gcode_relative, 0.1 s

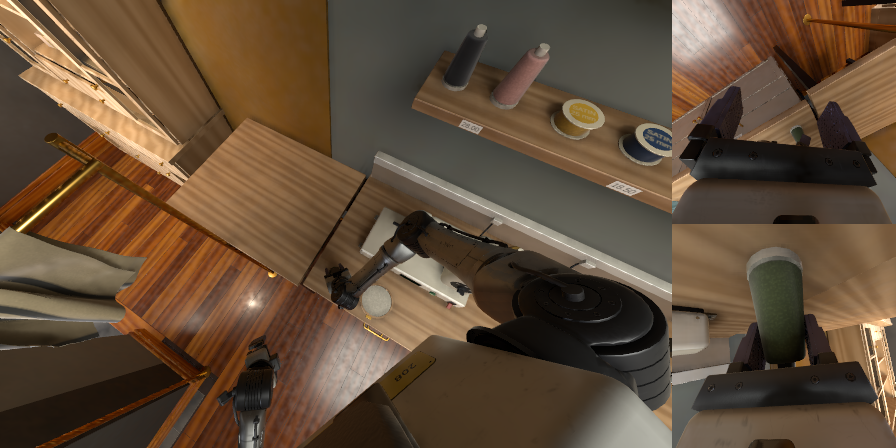R 336 -112 95, 62 -16 -76, 25 97 0, 47. L 219 217 243, 27 4 -96, 94 -21 25, 94. Base. Head -34 69. Camera 206 -31 1012, 30 -20 -93, -56 -83 0

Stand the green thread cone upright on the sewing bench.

T1 G91 G1 X0.0 Y0.0 Z0.0 A0.0 B0.0 C0.0 S80.4
